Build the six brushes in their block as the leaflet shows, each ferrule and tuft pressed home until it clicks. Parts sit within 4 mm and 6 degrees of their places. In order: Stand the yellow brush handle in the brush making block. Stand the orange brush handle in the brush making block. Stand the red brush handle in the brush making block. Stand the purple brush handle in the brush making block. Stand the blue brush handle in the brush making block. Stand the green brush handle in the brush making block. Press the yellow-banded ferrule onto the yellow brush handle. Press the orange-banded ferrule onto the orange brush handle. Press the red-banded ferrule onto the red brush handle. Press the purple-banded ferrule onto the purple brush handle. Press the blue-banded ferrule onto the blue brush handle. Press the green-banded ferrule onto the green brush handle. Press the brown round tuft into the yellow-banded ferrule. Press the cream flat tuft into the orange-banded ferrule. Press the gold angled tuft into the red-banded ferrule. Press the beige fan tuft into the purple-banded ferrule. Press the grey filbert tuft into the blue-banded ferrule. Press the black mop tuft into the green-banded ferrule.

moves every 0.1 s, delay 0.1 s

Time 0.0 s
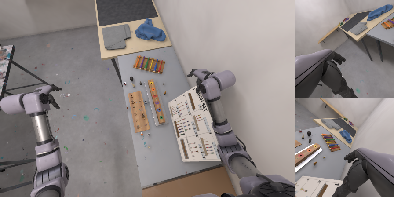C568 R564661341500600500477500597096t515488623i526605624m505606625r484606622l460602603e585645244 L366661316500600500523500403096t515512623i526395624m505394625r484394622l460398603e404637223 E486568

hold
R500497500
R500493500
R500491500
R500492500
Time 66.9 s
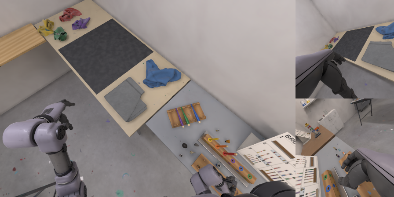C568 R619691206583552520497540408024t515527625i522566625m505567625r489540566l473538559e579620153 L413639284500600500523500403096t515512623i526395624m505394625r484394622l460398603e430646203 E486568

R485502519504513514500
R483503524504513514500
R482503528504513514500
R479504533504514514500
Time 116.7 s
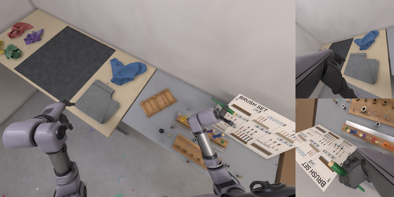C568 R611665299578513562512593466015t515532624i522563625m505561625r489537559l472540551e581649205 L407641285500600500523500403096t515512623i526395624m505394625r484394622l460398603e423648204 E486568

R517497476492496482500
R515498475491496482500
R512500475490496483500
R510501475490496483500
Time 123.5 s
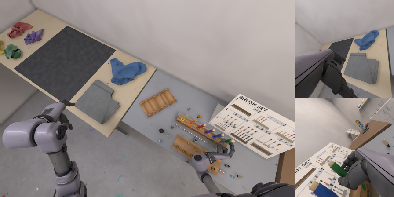C568 R622699257553508584585495447027t516526624i522569625m505568625r489538559l472540552e582641181 L407641285500600500523500403096t515512623i526395624m505394625r484394622l460398603e424648204 E486568

Rl500499504
Rr500501502l500499504
R497499495
R492499487l500499502
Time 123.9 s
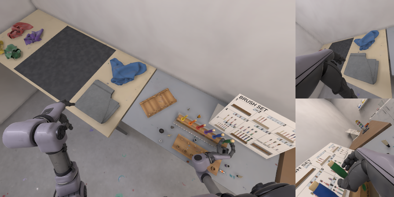C568 R622699257553508584585495447034t515522624i523571625m505571625r489540565l473538558e582641181 L407641285500600500523500403096t515512623i526395624m505394625r484394622l460398603e424648204 E486568

R491497481501501501500
R494494480502504504500
R503488482504508507500
R514482484507512508500
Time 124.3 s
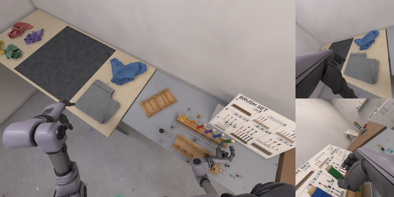C568 R620698251555508583584498445034t515522624i523571625m505571625r489540566l473537559e580639176 L407641285500600500523500403096t515512623i526395624m505394625r484394622l460398603e424648204 E486568

R524476487509514507500
R530471491510515507500
R533469496510516508500
R535467500509515509500
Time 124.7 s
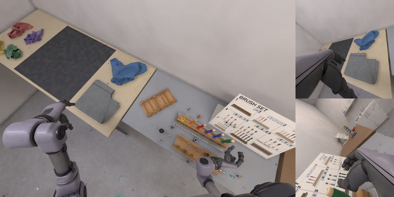C568 R629688245569506573571514431034t515522624i523571625m505572625r489540566l473537560e585633170 L407641285500600500523500403096t515512623i526395624m505394625r484394622l460398603e424648204 E486568

R533466507508514511500
R529468515506512513500
R521472523504509516500
R512478529501505518500
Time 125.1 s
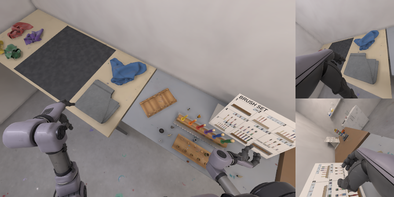C568 R642675246580511559553533422034t515522624i523571625m505572625r489540566l473537560e603626173 L407641285500600500523500403096t515512623i526395624m505394625r484394622l460398603e423648204 E486568

R501486531498501519500
R492493533497499519500
R485499533497498519500
R480503534498498520500
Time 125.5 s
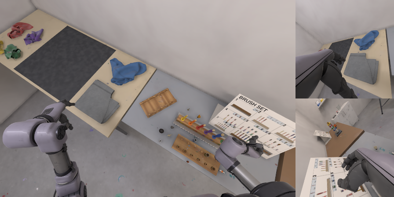C568 R644670258576533556540544420034t515522624i523571625m505572625r489540566l473537560e620617184 L407641285500600500523500403096t515512623i526395624m505394625r484394622l460398603e423648204 E486568

R477506535500499520500
R475509533501501519500
R472511532502503519500
R471512530502504519500
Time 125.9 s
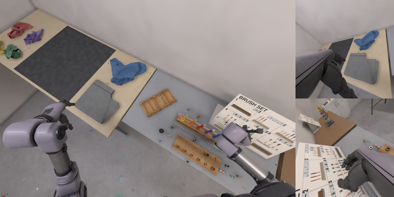C568 R634673273563553557527553420034t515522624i523571625m505572625r489540566l473537560e625618196 L407641285500600500523500403096t515512623i526395624m505394625r484394622l460398603e424648204 E486568

R470513529502505519500
R469515529502506520500
R469517529502506519500
R469517528501506519500
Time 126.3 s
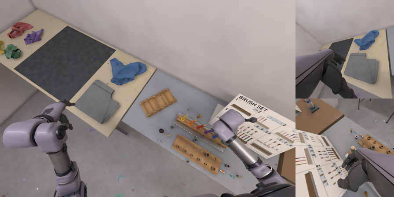C568 R621679285551567554505560421034t515522624i523571625m505572625r489540566l473537560e620627206 L407641285500600500523500403096t515512623i526395624m505394625r484394622l460398603e424648204 E486568

R469518527499506519500
R469519527499507519500
R470519526498507518500
R469519525496507518500
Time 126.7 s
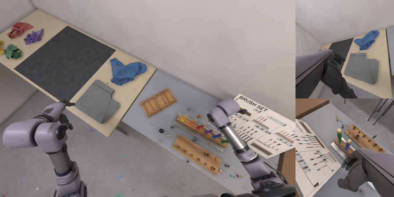C568 R608687296536579550481559421034t515522624i523571625m505572625r489540566l473537560e611636217 L407641285500600500523500403096t515512623i526395624m505394625r484394622l460398603e424648204 E486568

R469520526495507518500
R470520525495508517500
R471521523493508517500
R472521521492508516500
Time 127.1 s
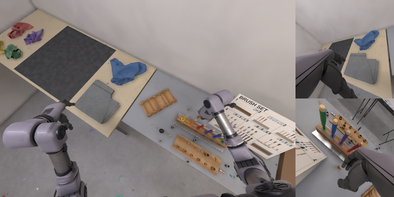C568 R594696307520589541459546421034t515522624i523571625m505572625r489540566l473537560e601642229 L407641285500600500523500403096t515512623i526395624m505394625r484394622l460398603e424648204 E486568

R475520519491509515500
R479520517490509514500
R483518515489510513500
R486517512488510511500
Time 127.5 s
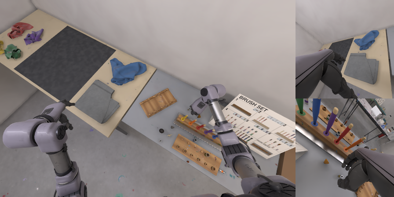C568 R583705314504596527441525423034t515522624i523571625m505572625r489540566l473537560e592643243 L407641285500600500523500403096t515512623i526395624m505394625r484394622l460398603e424648204 E486568

R490515508489509509500
R495513505490508507500
R499509503493506505500
R500504501497503502500
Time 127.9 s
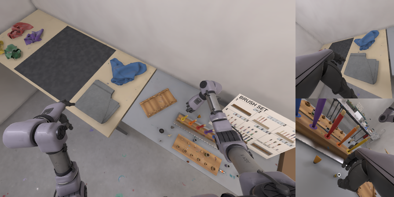C568 R578711318493599511429503429034t515522624i523571625m505572625r489540566l473537560e586640257 L407641285500600500523500403096t515512623i526395624m505394625r484394622l460398603e424648204 E486568

hold
hold
hold
R500505501t500503500i500496500m500496500
